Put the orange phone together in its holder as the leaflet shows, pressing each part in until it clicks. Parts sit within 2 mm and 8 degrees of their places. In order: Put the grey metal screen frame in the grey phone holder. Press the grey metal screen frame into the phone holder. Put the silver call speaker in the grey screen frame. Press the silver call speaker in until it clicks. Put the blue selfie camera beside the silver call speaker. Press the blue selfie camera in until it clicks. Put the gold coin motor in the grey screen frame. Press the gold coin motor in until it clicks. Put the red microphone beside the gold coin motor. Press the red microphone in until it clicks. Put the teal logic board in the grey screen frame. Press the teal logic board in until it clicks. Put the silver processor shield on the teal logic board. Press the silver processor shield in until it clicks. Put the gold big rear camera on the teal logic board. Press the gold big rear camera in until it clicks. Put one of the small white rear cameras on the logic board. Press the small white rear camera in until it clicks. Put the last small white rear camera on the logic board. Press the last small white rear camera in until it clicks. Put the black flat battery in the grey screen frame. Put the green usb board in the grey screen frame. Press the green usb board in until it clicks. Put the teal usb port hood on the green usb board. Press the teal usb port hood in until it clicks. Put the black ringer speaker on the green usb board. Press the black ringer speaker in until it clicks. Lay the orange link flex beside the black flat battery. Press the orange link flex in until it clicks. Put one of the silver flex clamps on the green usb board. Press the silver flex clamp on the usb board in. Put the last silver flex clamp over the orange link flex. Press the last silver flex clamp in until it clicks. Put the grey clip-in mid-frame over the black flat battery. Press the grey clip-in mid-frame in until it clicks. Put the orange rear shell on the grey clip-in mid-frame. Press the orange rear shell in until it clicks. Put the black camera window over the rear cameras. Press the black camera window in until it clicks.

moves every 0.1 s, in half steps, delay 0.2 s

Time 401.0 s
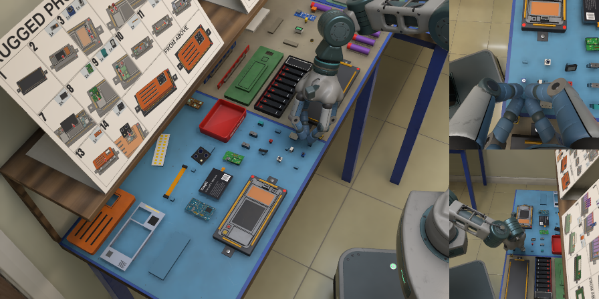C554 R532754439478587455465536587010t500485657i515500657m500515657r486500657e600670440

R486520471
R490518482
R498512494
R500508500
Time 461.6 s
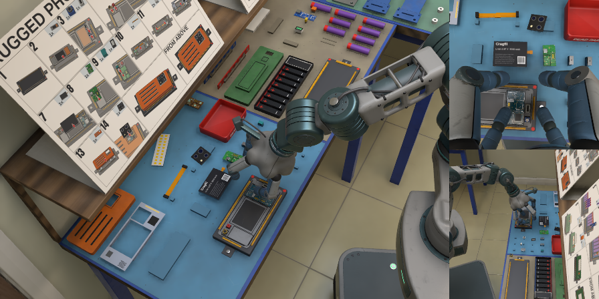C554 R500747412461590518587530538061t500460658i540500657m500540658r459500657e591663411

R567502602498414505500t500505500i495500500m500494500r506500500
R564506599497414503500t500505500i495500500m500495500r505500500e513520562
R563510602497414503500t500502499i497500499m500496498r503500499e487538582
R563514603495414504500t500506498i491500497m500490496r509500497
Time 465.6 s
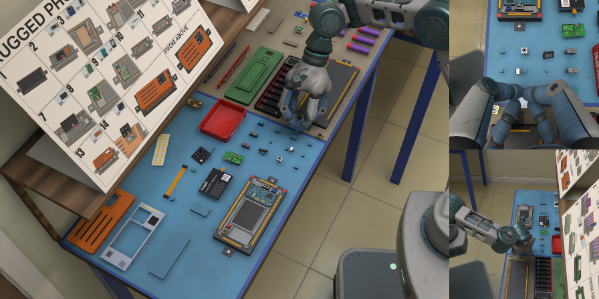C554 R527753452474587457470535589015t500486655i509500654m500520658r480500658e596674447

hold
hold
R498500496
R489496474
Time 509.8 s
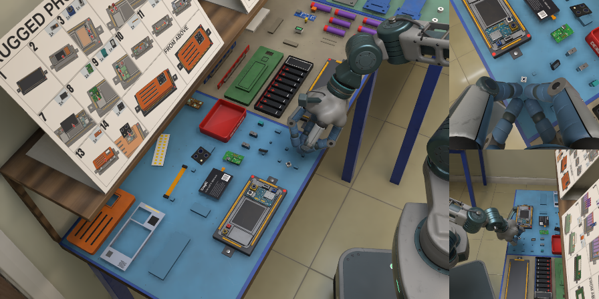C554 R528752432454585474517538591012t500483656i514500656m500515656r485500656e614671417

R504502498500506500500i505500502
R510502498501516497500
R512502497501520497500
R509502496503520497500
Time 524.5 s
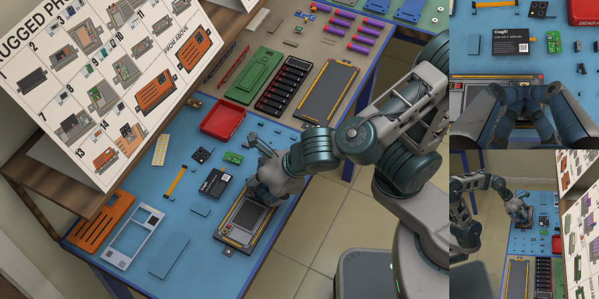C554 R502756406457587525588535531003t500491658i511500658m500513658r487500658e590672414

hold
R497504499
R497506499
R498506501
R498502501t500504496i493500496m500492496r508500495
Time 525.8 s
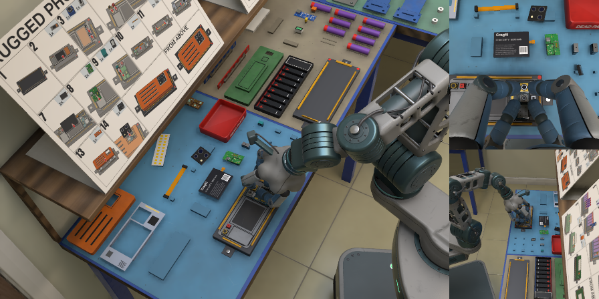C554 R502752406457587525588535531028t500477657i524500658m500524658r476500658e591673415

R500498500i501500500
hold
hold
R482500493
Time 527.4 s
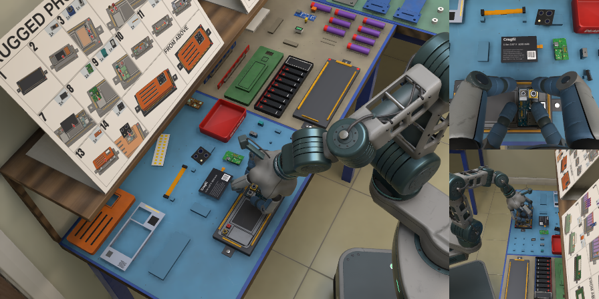C554 R498753404457587525589535531038t500471657i529500658m500528657r471500658e586672412

R500506500m500501501
R500506500m500502501
R500508500
Rm500504502
hold
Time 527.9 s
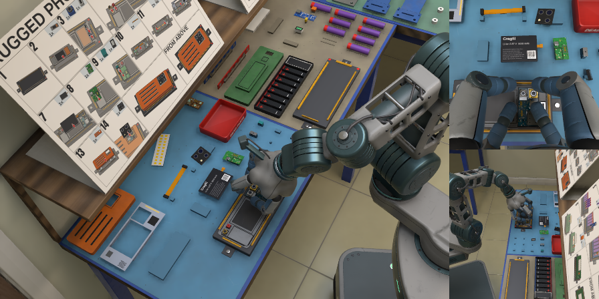C554 R498754404457587525589535531037t500471657i529500658m500527657r471500658e586672412

R499502503
R500498504m500506503
R503494503m500507503
R506492500
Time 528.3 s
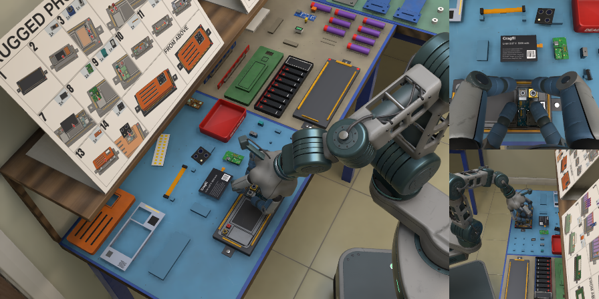C554 R498754404457587525589535531036t500471657i529500658m500527657r471500658e586672412

R504490498
R501486502m500499499
R504478514m500497499
R506474526m500497499
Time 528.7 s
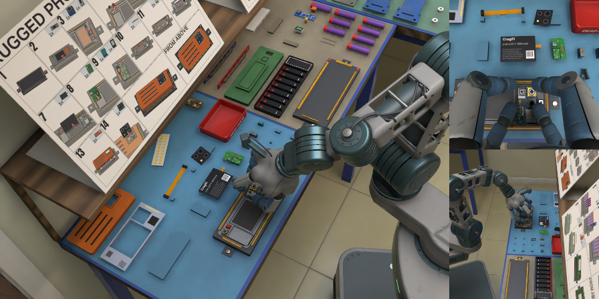C554 R499752404457587525588535531042t500471657i529500658m500533659r471500658e587672413

R506482519m500498499
hold
hold
R500500500
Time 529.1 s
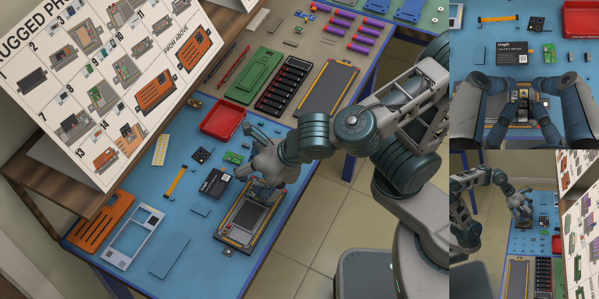C554 R500747408457587525588535531039t500471657i529500658m500530658r471500658e591673414

R496498502t500494500i506500500m500506500r494500500
R479492507t500482500i518500500m500518500r482500500
R460486513t500473501i529500500m500529500r471500500
R435488521t500477500
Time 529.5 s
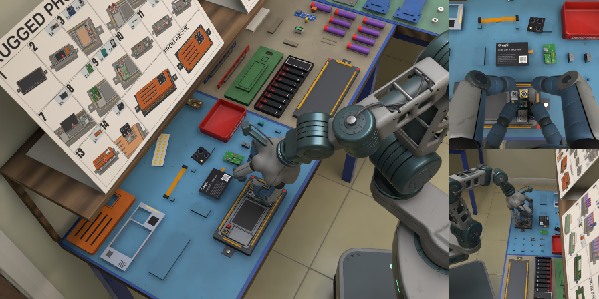C554 R499747408457587525588535531046t500468657i532500658m500532658r468500658e590673414

R417494529500498500500
R408502530
R412508529499498503500
R429512522
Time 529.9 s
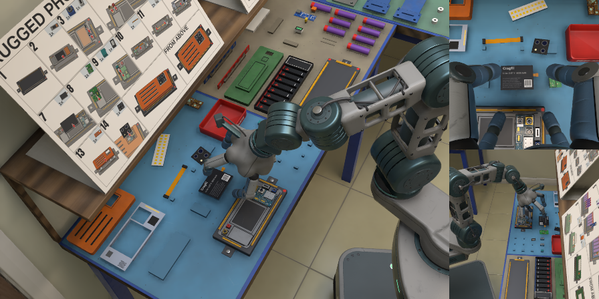C554 R484745413458587525589534531097t500442657i558500658m500558658r442500658e581671409

R452512516
R477506508
R492502501501498502500
hold
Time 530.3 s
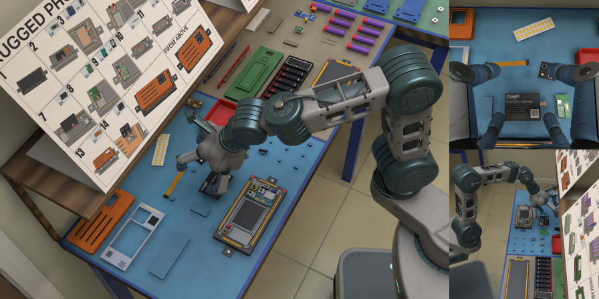C554 R471748417457587524588535531099t500441657i559500658m500559658r441500658e568673406

hold
R501512497
R501524497
R499528498
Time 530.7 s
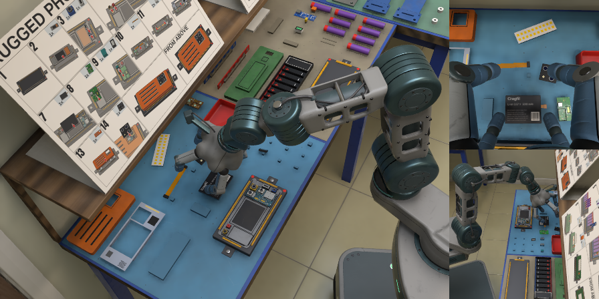C554 R470748417456587524588535532099t500441657i559500658m500559658r441500658e567673406

R500524500
R500516500
R500512500e499504507
R500510500
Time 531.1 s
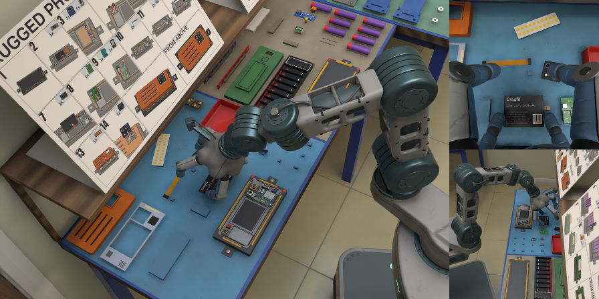C554 R470754417457587524588535532099t500441657i559500658m500559658r441500658e565673406

R500506500t500506500i494500500m500494500r506500500
R499502498501500502500t500502500i498500500m500498500r502500500
Rt500506499i490500499m500490499r510500499
Rt500512498i482500497m500481497r519500497
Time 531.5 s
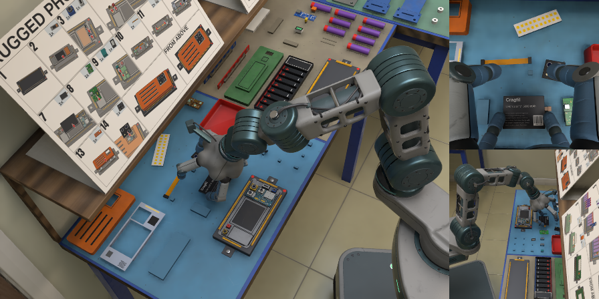C554 R470755417456587524588535532094t500444657i556500658m500557658r443500658e565674406

Rt500516497i476500495m500475495r525500495
Rt500512498r524500495
hold
Rt500493503i513500504m500493500r507500500
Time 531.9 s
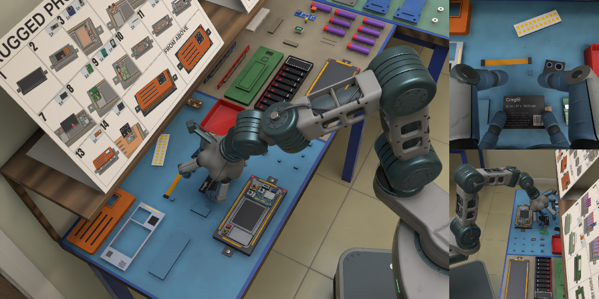C554 R470755417456586524588536532078t500458655i537500654m500554657r446500657e565674406

Rt500492503m500491500r509500500
Rm500490500r510500500
Rm500488499r512500499
Rm500487499r513500499
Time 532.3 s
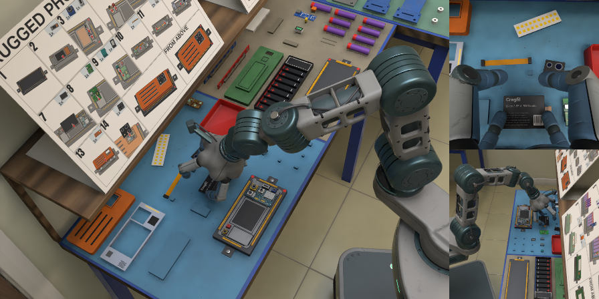C554 R470755417456586524588536532082t500453657i544500657m500554658r446500658e565674406

Rm500486499r514500499
Rm500484498r515500498
R500498500m500483498r517500498
R500494500m500482497r518500497
R500482500m500481497r519500497
R500474500m500480496r520500496
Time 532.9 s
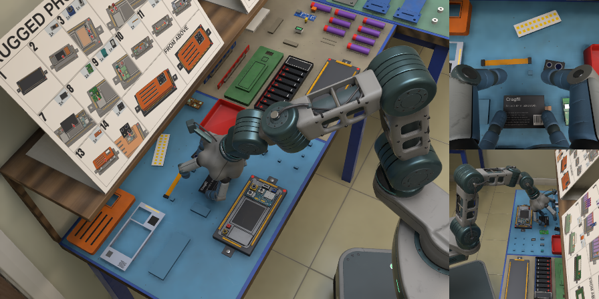C554 R470755417456586524588536532082t500453657i547500658m500554658r446500659e565674406

R500472500m500478496r522500496
R500476500m500477496r523500495
R500484500m500476495r524500495
R500494500m500475495r525500494
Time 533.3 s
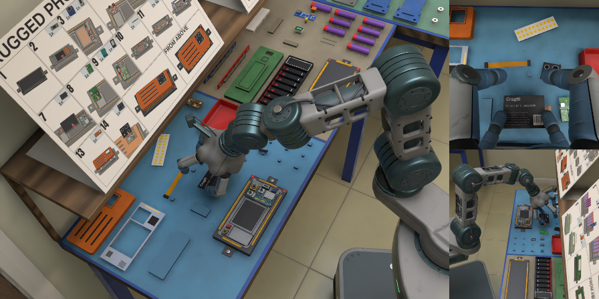C554 R470750417456586524588536532082t500453657i547500658m500554658r446500659e567673406

Rm500473494r527500494
Rm500472494r528500493
R501498497m500471493r529500492
R513492484499500498500m500470492r530500492
R527488467499502498500m500469492r531500491
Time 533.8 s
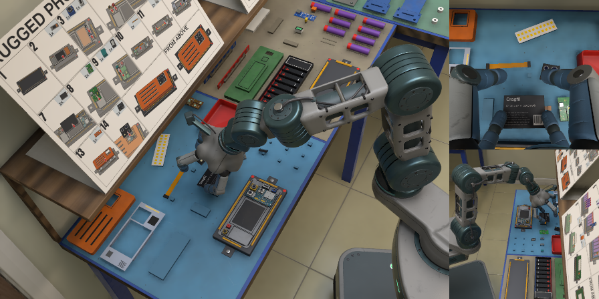C554 R470748417456586524588536532082t500453657i547500658m500554658r446500658e567673406

R545488448m500468491r532500491
R557490435499504498500m500466490r533500490
R561498429499506498500m500465490r534500490
R557510430m500464489r535500489
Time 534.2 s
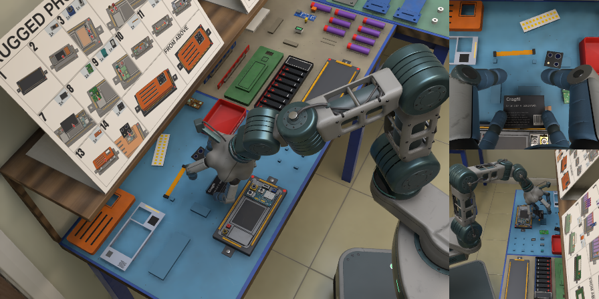C554 R477746408456587524588536531082t500453657i547500658m500554658r446500658e571672406

R545518446499504498500m500463489r537500489
R529520466m500462488r538500488
R513514484500502496500m500461487r539500487
R504506494m500460487r540500487
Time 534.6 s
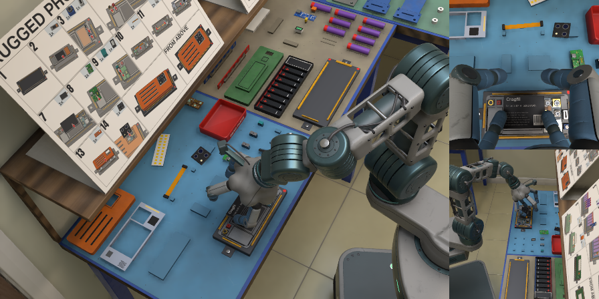C554 R488748395457587525589536528082t500453657i547500658m500554658r446500658e577671405

Rm500459486r540500486
Rm500458486r541500486
Rr542500486
R501504502m500457485r543500485
R503510501
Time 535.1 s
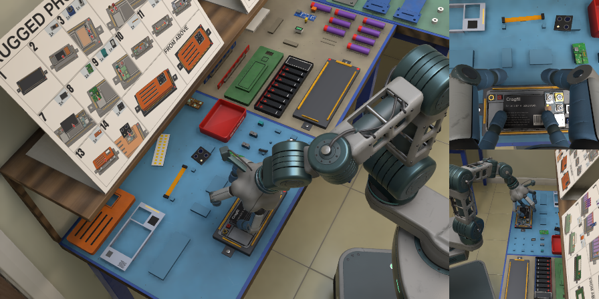C554 R489750394459588526590534528082t500453657i547500658m500554658r446500658e576671404

R503510501m500456485r544500485
R500508500m500455485r545500485
Rm500455484r545500484
R500502500t500492500i508500500m500461487r539500487
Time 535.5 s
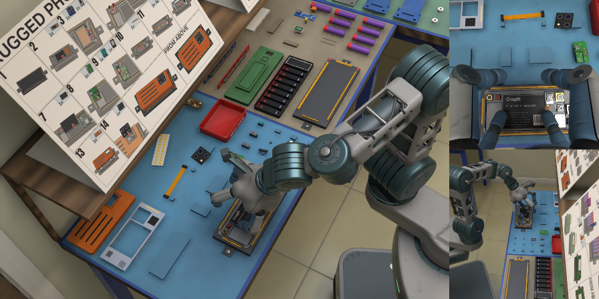C554 R490751394459588526590534528082t500453657i547500658m500554658r446500658e576671404

R501502502t500484500i516500500m500469491r531500491
Rm500470491r530500491
Rm500472492r528500492
Rt500498500m500474493r527500493
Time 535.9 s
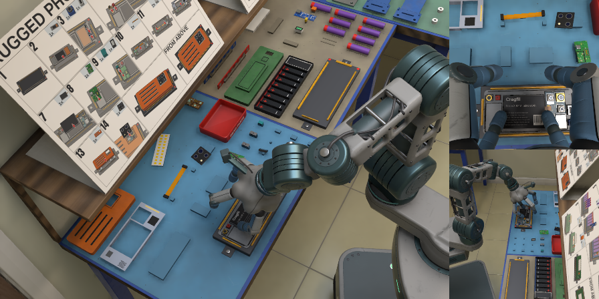C554 R489752394459588526590534528093t500441658i557500658m500554658r446500658e576671404

Rm500476493r526500493
Rm500478494r525500494
Rm500479494r523500494
Rm500481495r522500495
Rm500483496r520500495
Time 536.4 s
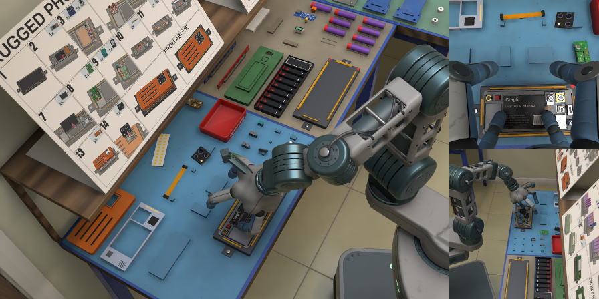C554 R489752394459588526590534527097t500437658i563500658m500554657r445500657e576671404

Rm500484497r519500496
Rm500486498r517500497
Rm500487498r516500497
Rm500489499r514500498
Rm500491499r512500498
Rm500492499r511500498
Rm500494500r509500499
Rm500496500r508500499
Rm500497500r506500499
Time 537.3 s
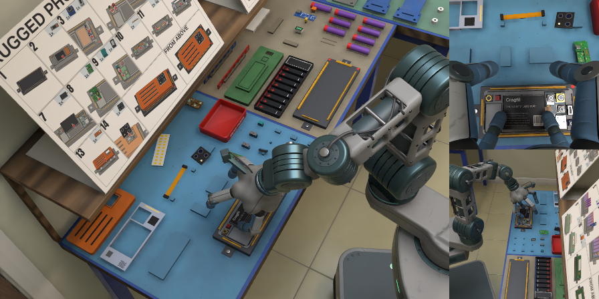C554 R489752394459588526590534527098t500437658i563500658m500554657r445500657e576671404

Rm500499500r504500500
Rm500501500r502500500
Rm500502500r501500500
Rm500504501r499500501
Rm500506501r498500501
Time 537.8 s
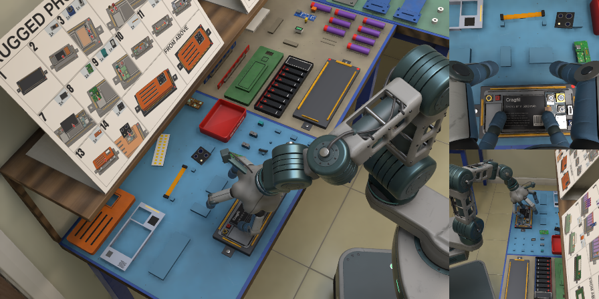C554 R489752394459588526590534527098t500437658i563500658m500555657r445500657e576671404

Rm500506500r497500500
Rm500505500r495500500
Rr494500500
hold
